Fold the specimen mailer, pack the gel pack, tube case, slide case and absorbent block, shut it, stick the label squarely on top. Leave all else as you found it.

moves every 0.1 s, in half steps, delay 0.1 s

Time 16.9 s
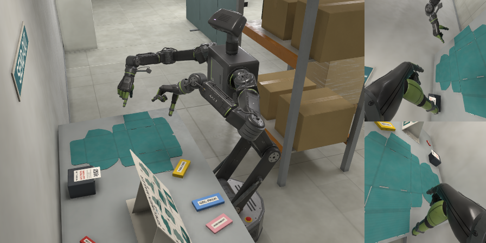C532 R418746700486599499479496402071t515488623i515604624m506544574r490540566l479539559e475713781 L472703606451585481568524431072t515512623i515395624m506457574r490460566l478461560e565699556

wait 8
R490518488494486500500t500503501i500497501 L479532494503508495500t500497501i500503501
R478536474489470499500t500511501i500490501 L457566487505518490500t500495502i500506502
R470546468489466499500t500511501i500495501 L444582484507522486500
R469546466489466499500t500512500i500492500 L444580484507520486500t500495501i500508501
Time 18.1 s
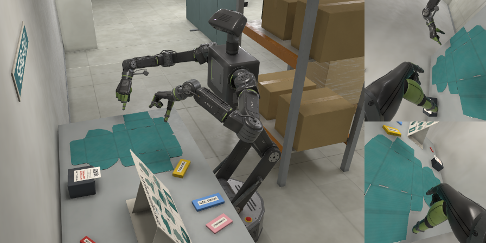C532 R414751696487599492493491401060t515495625i515596626m506544574r490540566l479539559e473716777 L466713604454588487563522426066t515509624i515398625m506457574r490460566l478461560e563702556

R470544468489466499500t500509497i500492495 L447578485507520489500t500495500i500505500
R472544471489466499500i500490492 L451578486507520489500i500504500
R475548471490466501500t500505493i500492490 L451578486507520489500t500496500i500503500
R478556471490470501500t500503494i500496492 L450576485507520489500t500496500i500504500
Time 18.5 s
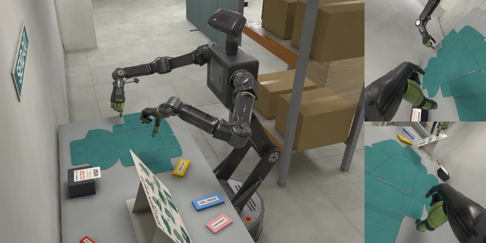C532 R407761689491598481518483403044t515506622i515586620m506544574r490540566l479539559e468721762 L454731601462592498553521418057t515503624i515405626m506457574r490460566l478461560e554710559

R487560479493482501500t500502495i500497494 L449578486505520488500t500495500
R499560490498492501500t500505495i500499500 L447578485504520489500t500495499i500504498
R503540500t500508498i500494500m500500499r500500499l500501499 L446578486504520489500t500494496i500504496
Rt500503497i500499500m500499500r499500500l500501500 L446576486504520489500t500495494i500505492
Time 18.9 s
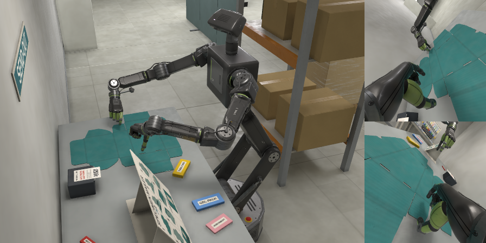C532 R405774684494597476529479407037t516511615i515582614m506544574r490540566l479539559e466723747 L443749597471595508542520411048t515497624i515411625m506457574r490460566l478461560e540718567

Rt500504501i500495498m500500499r500500499l500500499 L454572489505518490500t500496493i500504492
Rt500508500i501492497m500500497r500500497l500500497 L464566492503514492500t500497494i500504492
R504498502t500496500i500502499m500500499r500500499l501500500 L474564494500510494500t500495494i500502498
Rt500496499i500504500m500500501r500500501l500500502 L486562499t499492498i500506500m500500498r500500499l501499498
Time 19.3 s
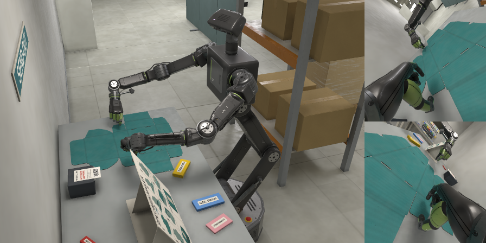C532 R405775684493597477529479407025t515518615i516574612m506544572r490540564l479539557e466723746 L434765596480597516531522408039t516491616i515417615m506457574r490460566l478461560e522720580

Rt500494496i499507500m500500503l500500502 L497554503499500498500t500498497i500501499m500499500r500500501l500500499
Rm500500502l500500501 L504528502t500495500i500505498m500500499r500500499l500500499
Rt500499498 L504506502t501491499i501509497m500500497r500500497l500500498
Lt500503499i500498498m500501500r500500499l501500500
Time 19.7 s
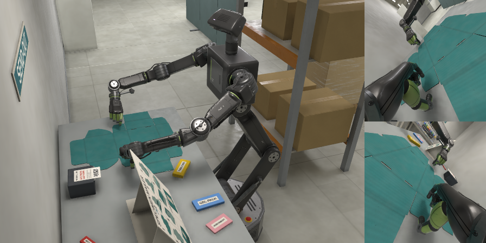C532 R405775684493597477529479407035t515512611i515581612m506544574r490540566l479539559e466723746 L432775596481597516530521407031t515485613i515422614m506456573r490460565l478461559e516721587

Lt500503499i500497500m500500501r500500501
Lt499507499i499493500l500500502
Lt499503498
Li500498499m500500501
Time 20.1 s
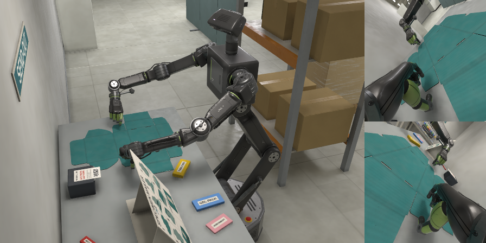C532 R405775684493597477529479407035t516512611i515581612m506544574r490540566l479539559e466723746 L432775596481597516531521407034t515487612i515420613m506457574r490460566l479461559e516721587

R506496500 L504494502
hold
hold
hold
R504504502499500498500 L504506505
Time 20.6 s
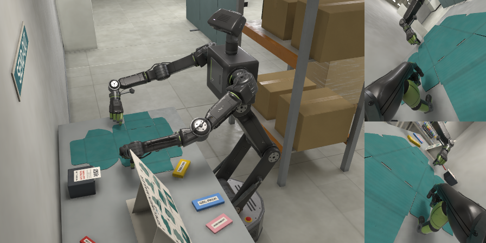C532 R405775684493597477529480407035t516512611i515581612m506544574r490540566l479539559e466724747 L432774596481597516531521407035t515488611i515418612m506457574r490460566l478461560e516721586

R504510502 L504512505
R506512500 L505516503502502499500
R506512500502502499500 L505514503
R506514500 L505514506
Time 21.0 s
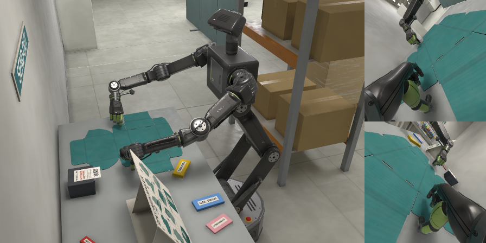C532 R405777684494597476529479407035t516512611i515581612m506544574r490540566l479539559e466724746 L433777596481597516530521407035t515488611i515418612m506457574r490460566l478461560e515722588

R507512502 L505512506499500498500
R507510502 L505506503
Rt500500501 Lt501500501
hold
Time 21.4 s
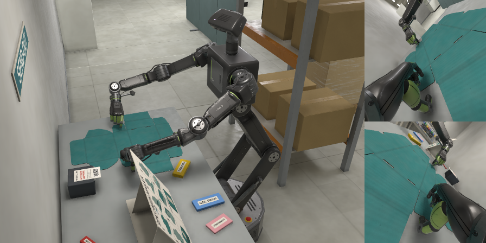C532 R405778685494597477528479406034t514513610i515581612m506544574r490540566l479539559e466725745 L433779597482597516530521407035t514488610i515418612m506457574r490460566l478461560e513722590

Rt501499502 L504502502
hold
R506508498
R508506491 L502504506t502501501
R510506481t501499502 L502502511
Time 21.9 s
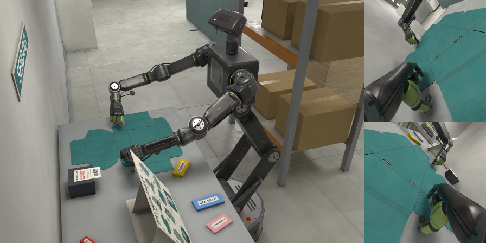C532 R405778684494597477528480406035t515512610i515581612m506544574r490540566l479539559e466724745 L433779597482597516530521407035t514487611i515418612m506457574r490460566l478461560e513722590

R512506474t501499502 L502502514
R512504474 L500504513
R513504475 L500504513t501500501
R512504477 L502502514
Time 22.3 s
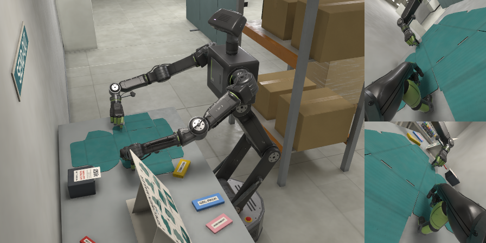C532 R407778680494597477528480406036t515511611i515581612m506544574r490540566l479539559e466725743 L432779599482597516530521407035t516488611i515418612m506457574r490460566l478461560e514723590

R510506484t501501501
Rt501503501 L502504509t501499501
Rt501504500 Lt501498501
R509508489t501505500
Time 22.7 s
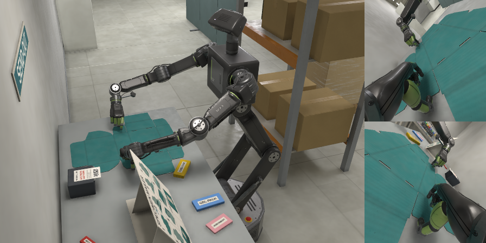C532 R407778678493597478528481406039t515509612i515581612m506544574r490540566l479539559e466725742 L432779600482597515530520407037t515490612i515418612m506457574r490460566l478461560e514723590

R509504492t501506500 L504502505t501497500
R504482505 L506480492
R500460516t501507499 L511458480t501496500e510482475
R499462517 L511462482t500498500
R503482510t499499499 L510482494t499500499
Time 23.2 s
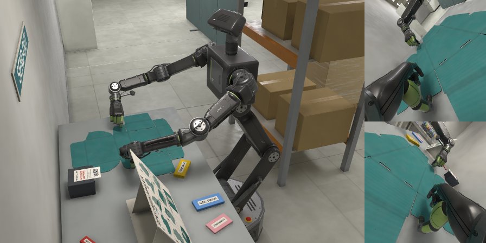C532 R406774680494597477528480406033t516514612i515581612m506544574r490540566l479539559e466724745 L432775598483597516530521407035t516487612i515418612m506457574r490460566l478461560e516721587

R505494503
Rt499497500
L501498502
Lt500501500
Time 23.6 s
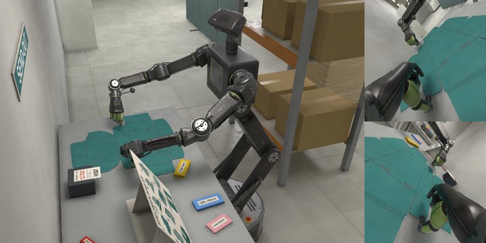C532 R407772681494597477528479406034t515513611i515581612m506544574r490540566l479539559e466724746 L433773597482597516530521407035t515487611i515418612m506457574r490460566l478461560e517721585

R504498499 L504498502
R506502498500498497500 L510500502502498499500
L511502501
hold
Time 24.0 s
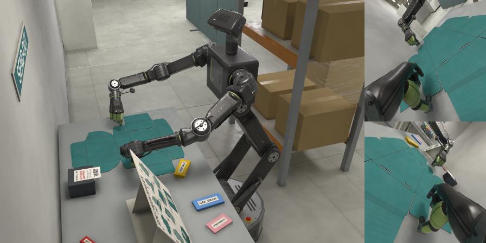C532 R407773681495597477529479407035t515513611i515581612m506544574r490540566l479539559e466724745 L434774597483597517531521407035t515488611i515418612m506457574r490460566l478461560e517721585

hold
R503498500
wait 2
R503504500 L504506502
R503512500 L504514502
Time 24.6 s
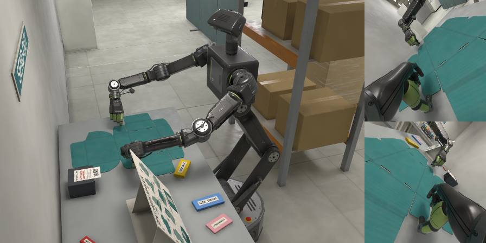C532 R407773680496597477529479407035t515513611i515581612m506544574r490540566l479539559e466723745 L434774597483597517531521407035t515488611i515418612m506457574r490460566l478461560e517721585

R504518502 L503516503
R504518502 L503516503
R504516502 L504516502
R504514499 L504514505
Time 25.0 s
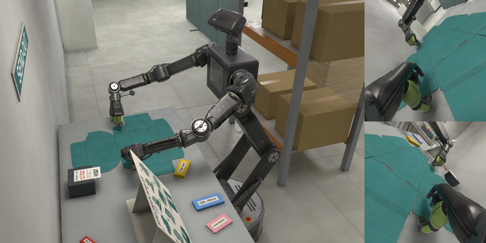C532 R407777680496597477529479407035t515513611i515581612m506544574r490540566l479539559e466724743 L434778597483597517531522407035t515488611i515418612m506457574r490460566l478461560e516722587

R506508492 L501506510
R508504488 L500504516499500498500
R508504485 L498502520t500500501
R510502484 L498502520
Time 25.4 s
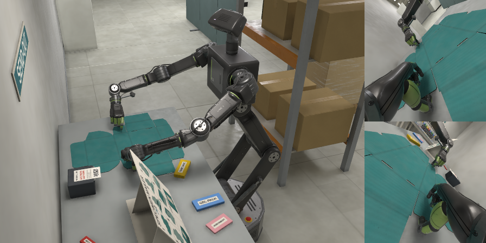C532 R407778679496597477529479406035t515512610i515581612m506544574r490540566l479539559e466725741 L434779598483597516531521407035t515488610i515418612m506457574r490460566l478461560e515723588

R510504487499498498500
L500504513
Rt501503500
Lt501497501
